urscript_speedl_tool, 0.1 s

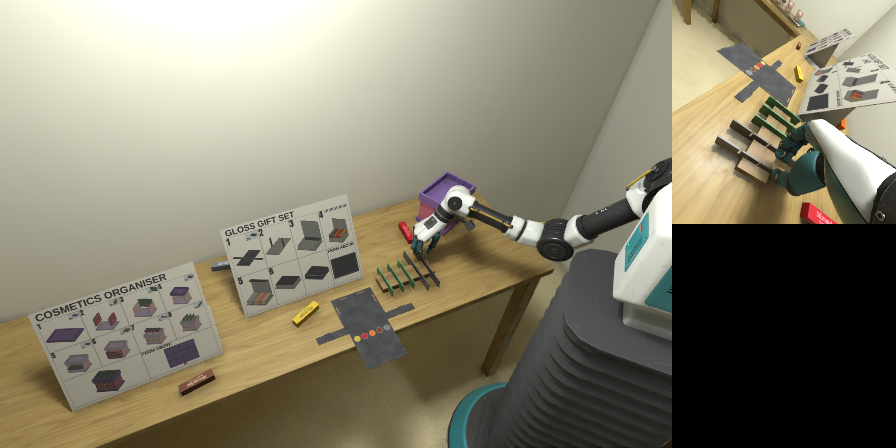R 282 1123 1023, 0 100 0, -92 0 -38, 14, tips 15 32 125, 24 61 125, 7 61 125, -10 40 67, -22 39 59. Base. Camera 1981, -1 69 72, 100 2 0

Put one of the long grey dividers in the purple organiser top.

speedl(in_tool([0.007, 0.001, 0.108, 0.00, 0.00, 0.00]), a=5)
rq_move(217)
set_thumb([0.000, 0.000, 0.000])
set_index([0.000, 0.000, 0.000])
set_middle([0.000, 0.000, 0.000])
set_ring([0.000, 0.000, 0.000])
set_little([0.000, 0.000, 0.000])
set_base([0.000, 0.000, 0.00])
